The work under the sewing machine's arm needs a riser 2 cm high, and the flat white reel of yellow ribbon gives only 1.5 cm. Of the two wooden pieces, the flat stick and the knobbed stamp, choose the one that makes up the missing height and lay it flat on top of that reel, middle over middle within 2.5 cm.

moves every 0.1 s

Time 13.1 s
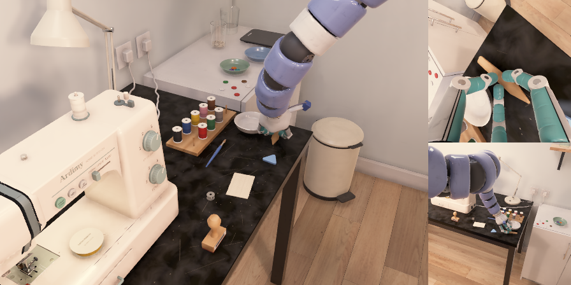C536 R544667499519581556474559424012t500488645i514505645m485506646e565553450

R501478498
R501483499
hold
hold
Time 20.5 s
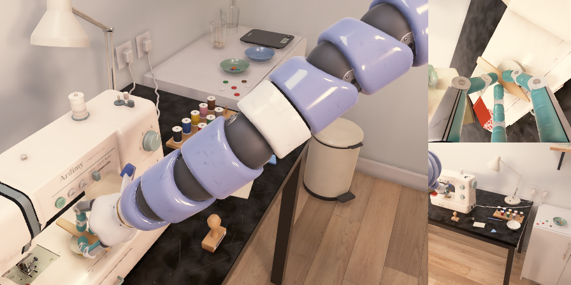C536 R438642375433568532561574471012t500488645i514505645m485506646e538555366

hold
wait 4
R503501500501500501500
R504503500
R504504500
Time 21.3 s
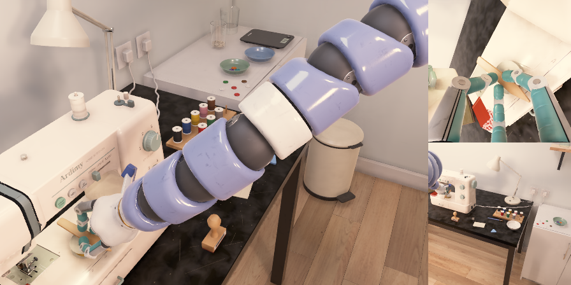C536 R439643375433567532560574471012t500488645i514505645m485506646e538556366

R503504501
hold
R502502500
hold
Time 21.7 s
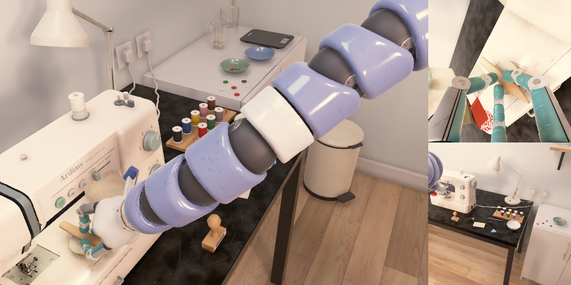C536 R439644376433567532560574471012t500488645i514505645m485506646e539557367

R501501500
hold
R501500500
hold
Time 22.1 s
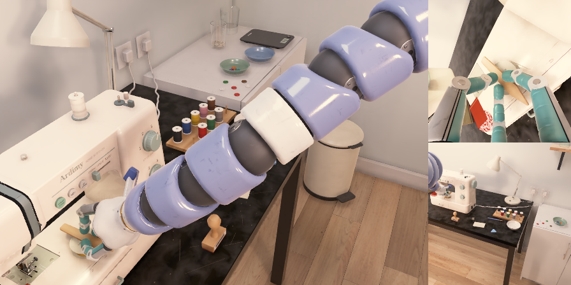C536 R439645376433567532560574471012t500488645i514505645m485506646e539558367

hold
hold
R501498500t500499500i496500499m504500498
Rt500495501i500503500m500502499
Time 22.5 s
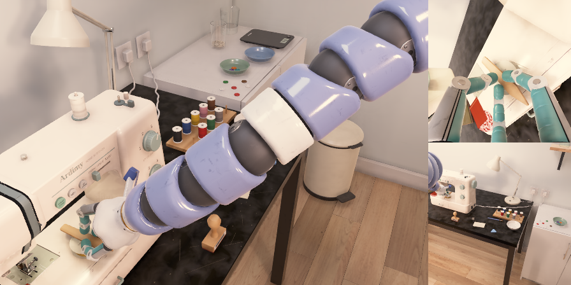C536 R439645376433567532560574471012t500488645i514505645m485506646e539558367

R501496500t500488502i507507501m493506501
R502495499t500487502i509507501m492506501
R505492497i509506501m492505501
R510491495
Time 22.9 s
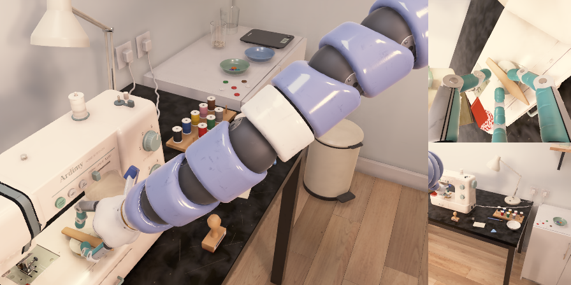C536 R440643376433567532560574471033t500475647i521512647m479512646e539556367

R518488490i502501500m498501500
R526486487t500495500i504502500m496503500
R534484483t500488500i510505500m491506500
R540482480
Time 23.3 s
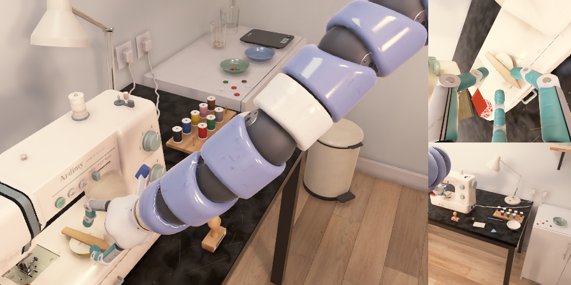C536 R447640372432566532560575471045t500469647i526515647m474515647e542549367

R545481478
R549480478
R545482480i501501500
R538486485m499500500
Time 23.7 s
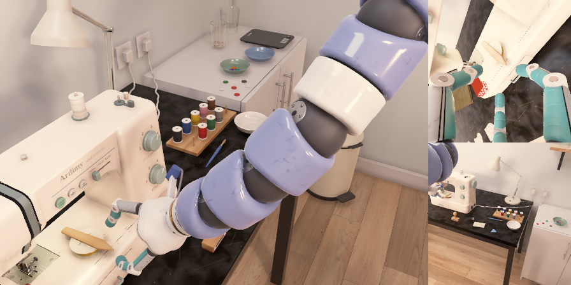C536 R460634365432566531560575471059t500462647i533518647m468519647e551537360

R526490489
hold
R507498497
hold
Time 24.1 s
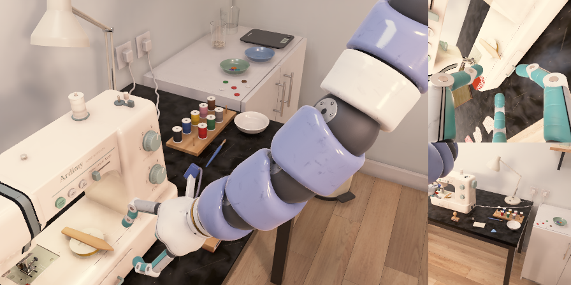C536 R468631362433567532560575471060t500462647i533519647m468519647e555533355

hold
hold
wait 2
R500498499
R500498498
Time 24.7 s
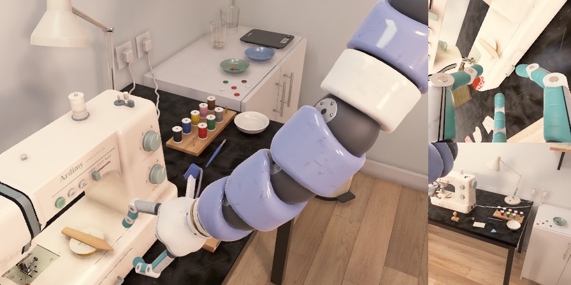C536 R468631362433567532560574471060t500462647i533519647m468519647e555533355

hold
hold
hold
hold
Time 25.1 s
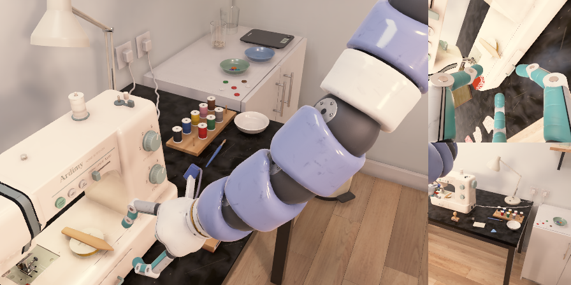C536 R468631362433567532560574471060t500462647i533519647m468519647e555533355

hold
hold
hold
hold
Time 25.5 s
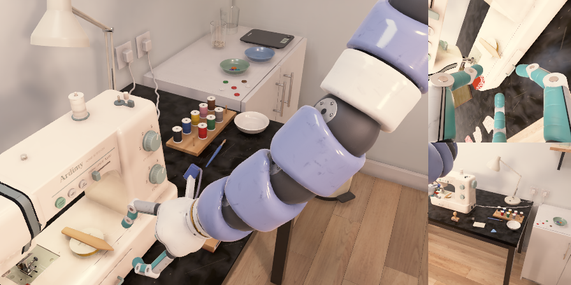C536 R468631362433567532560574471060t500462647i533519647m468519647e555533355

done
